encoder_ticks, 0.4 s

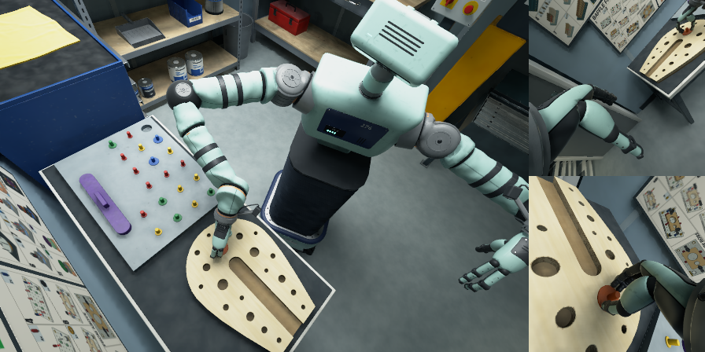R joints 84 74 -87 114 61 -64 98, 557 -238 47, 0 0 -100, 100 0 0, 28, tips 13 19 105, 18 60 106, 3 60 106. L joints 50 80 8 119 131 -118 61, 459 306 322, 0 0 -100, -91 42 0, 81, tips 13 10 103, 18 -89 104, 3 -90 105. Torso joints 154. Base. Camera 743 -134 794, -54 -8 -84, -34 93 13
3005,2887,1057,3347,2737,1321,3159,28,13,19,105,18,60,106,3,60,106,2621,2953,2142,3405,3535,707,2746,81,13,10,103,18,-89,104,3,-90,105,154,0,0,2048

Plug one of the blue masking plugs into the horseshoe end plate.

3050,2926,1060,3379,2797,1302,3141,28,13,19,105,18,60,106,3,60,106,2624,2957,2142,3404,3538,707,2747,81,13,10,103,18,-89,104,3,-90,105,153,0,0,2048
